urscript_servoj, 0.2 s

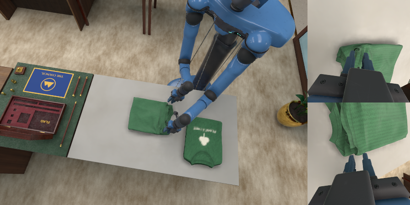R joints -42 15 105 -27 -109 -4, 482 14 101, 38 -23 -90, 48 -78 40, 22. L joints -1 28 84 13 -89 37, 678 157 101, 38 -22 -90, 48 -78 40, 22. Torso joints 611. Base. Camera 1006 274 1396, -30 -24 -92, -71 71 4
servoj([-0.7249, 0.2608, 1.8349, -0.4660, -1.9082, -0.0695]) # right
rq_move(195) # right
servoj([-0.0175, 0.4959, 1.4675, 0.2188, -1.5574, 0.6496]) # left
rq_move(195) # left
set_torso([0.611])
set_base([0.000, 0.000, 0.0000])

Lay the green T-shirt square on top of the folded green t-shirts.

servoj([-0.7147, 0.2599, 1.8320, -0.4586, -1.9023, -0.0741]) # right
servoj([-0.0236, 0.5034, 1.4503, 0.2137, -1.5505, 0.6525]) # left
set_base([0.007, -0.006, -0.0200])
